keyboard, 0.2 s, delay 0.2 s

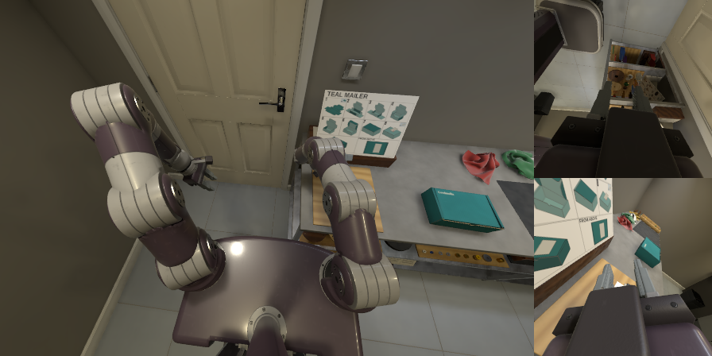R 366 671 534, 97 20 13, 23 -65 -72, 39. L -229 660 386, 38 92 3, 10 -8 99, 40. Base. Head 6 58. Camera 857, 0 85 53, 100 0 0

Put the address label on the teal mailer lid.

R> a15 f6 s4 k12 e1
